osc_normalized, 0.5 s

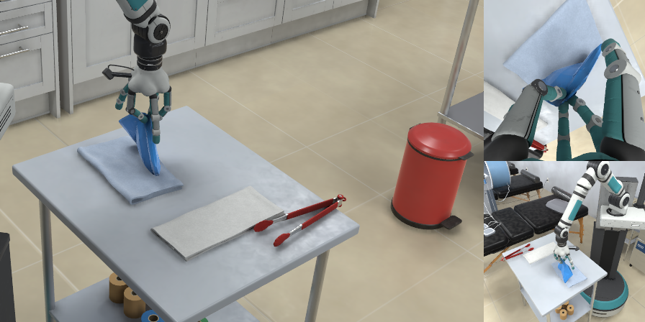R 427 -350 137, 0 0 -100, 65 -76 0, 3, tips 0 -8 140, 89 -29 145, 4 8 146, -8 8 141, -89 -29 145. Camera -1278 -594 1179, 83 0 -55, 6 -99 9

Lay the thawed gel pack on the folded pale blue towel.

[-0.194, 0.219, -0.324, 0.002, 0.004, 0.013, 1.00, 0.000, 0.000, 0.000, 0.000, 0.000, 0.000, 0.000, 0.000, 0.000, 0.006, -0.001, 0.001, 0.000, 0.000, 0.000]
